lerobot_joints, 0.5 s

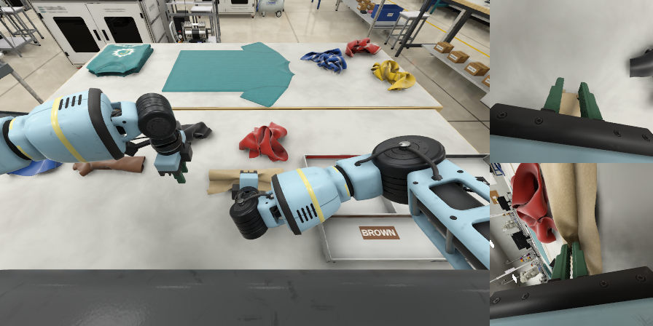R joints 95 11 -116 105 9 -89 26, 502 -9 847, 85 0 -53, -53 1 -85, 6. L joints 102 40 -92 105 82 -85 -24, 473 180 907, 0 0 -100, 100 1 0, 26. Torso joints 453. Base. Head 0 52. Camera 161 0 1361, 62 0 -79, 0 -100 0
{"right_j1.pos": 94.5, "right_j2.pos": 11.0, "right_j3.pos": -115.8, "right_j4.pos": 105.5, "right_j5.pos": 8.9, "right_j6.pos": -88.8, "right_j7.pos": 26.2, "right_grip.pos": 5, "left_j1.pos": 102.2, "left_j2.pos": 40.4, "left_j3.pos": -91.7, "left_j4.pos": 105.1, "left_j5.pos": 81.5, "left_j6.pos": -84.7, "left_j7.pos": -24.2, "left_grip.pos": 24, "t1.pos": 452.9, "forward.pos": 0.0, "left.pos": 0.0, "turn_left.pos": 0.0, "pan.pos": 0.0, "tilt.pos": 52.0}

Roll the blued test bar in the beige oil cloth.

{"right_j1.pos": 94.8, "right_j2.pos": 10.9, "right_j3.pos": -115.6, "right_j4.pos": 106.0, "right_j5.pos": 9.8, "right_j6.pos": -89.3, "right_j7.pos": 25.6, "right_grip.pos": 16, "left_j1.pos": 102.3, "left_j2.pos": 40.4, "left_j3.pos": -91.7, "left_j4.pos": 105.1, "left_j5.pos": 81.5, "left_j6.pos": -84.7, "left_j7.pos": -24.2, "left_grip.pos": 24, "t1.pos": 452.9, "forward.pos": 0.0, "left.pos": 0.0, "turn_left.pos": 0.0, "pan.pos": -0.1, "tilt.pos": 52.0}
